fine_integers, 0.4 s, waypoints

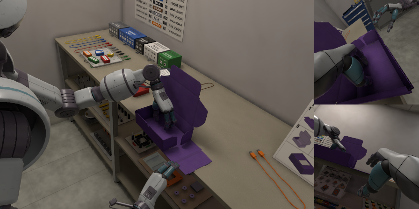R 551 -231 850, 81 35 -48, 51 -2 86, 100, tips 22 -2 153, 30 118 155, 6 118 154. L 729 34 873, 1 -1 -100, -9 100 -1, 51, tips 21 -22 153, 30 -94 155, 5 -93 154. Base. Camera 69 -759 1697, 51 65 -57, 81 -58 6
55119,-23109,84967,15104,18169,12564,10025,2154,-233,15307,2963,11816,15473,579,11847,15434,72942,3376,87332,-1481,31320,-87,5059,2126,-2244,15322,2968,-9389,15503,528,-9298,15425,0,0,0

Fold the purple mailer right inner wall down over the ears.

55449,-23889,79516,12849,16508,12240,10029,2179,-297,15340,2959,11831,15471,576,11832,15432,73018,3407,85259,-1509,31325,217,6139,1950,-1778,15358,3068,-10496,15504,522,-9314,15428,3,4,3
